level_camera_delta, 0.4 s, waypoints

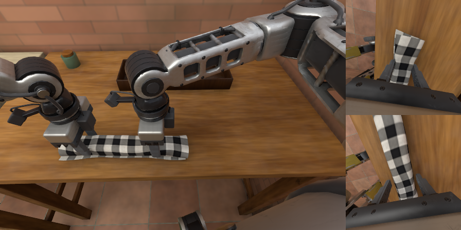R -42 370 220, 0 100 1, 0 -1 100, 66. L -226 383 220, 0 100 -1, 0 1 100, 44. Base. Head -19 50. Camera 415, 0 77 64, 100 0 0

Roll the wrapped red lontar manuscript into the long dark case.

R500521501499500500500 L501500500501500500490 B500500500
